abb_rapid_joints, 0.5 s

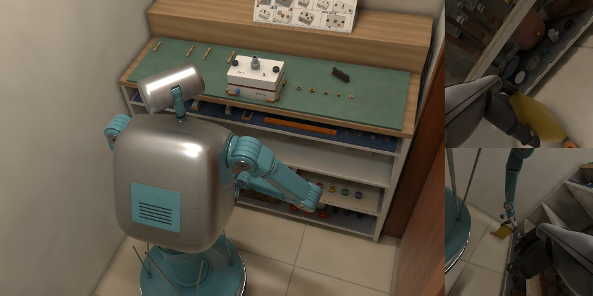R joints 34 48 -73 124 14 -37 7, 328 -69 414, 3 9 -100, 34 94 9, 26, tips 15 26 125, 21 67 125, 4 67 125. L joints 25 5 4 32 -9 9 2, 425 305 151, 4 14 -99, -100 5 -3, 96, tips 14 8 124, 21 -104 124, 4 -104 126. Torso joints 7. Base. Camera -687 -566 1984, 60 28 -74, 32 -94 -10
T_ROB_R: MoveAbsJ [34.5,47.6,-73.1,123.6,14.4,-37.2,6.9], vmax, fine, tool0;
T_ROB_R: g_MoveTo 25.8;
T_ROB_R: Set_thumb [15.4,26.1,124.7];
T_ROB_R: Set_index [21.1,66.7,125.0];
T_ROB_R: Set_middle [4.0,67.2,125.3];
T_ROB_L: MoveAbsJ [25.3,5.0,3.5,32.5,-8.8,9.3,2.4], vmax, fine, tool0;
T_ROB_L: g_MoveTo 96.0;
T_ROB_L: Set_thumb [13.8,7.6,124.1];
T_ROB_L: Set_index [20.6,-104.0,123.5];
T_ROB_L: Set_middle [3.7,-103.5,126.5];
Set_torso [6.8];
Set_base [0.0,0.0,0.0];

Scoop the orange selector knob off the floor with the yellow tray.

T_ROB_R: Set_thumb [15.7,25.7,124.3];
T_ROB_R: Set_index [21.1,66.8,125.0];
T_ROB_R: Set_middle [4.0,67.3,125.3];
T_ROB_L: MoveAbsJ [21.8,5.3,2.3,40.4,-8.4,5.0,3.6], vmax, fine, tool0;
T_ROB_L: g_MoveTo 81.0;
T_ROB_L: Set_thumb [13.0,-15.6,127.2];
T_ROB_L: Set_index [20.9,-94.5,125.8];
T_ROB_L: Set_middle [4.7,-87.6,127.5];
Set_base [-0.2,-0.1,0.0];
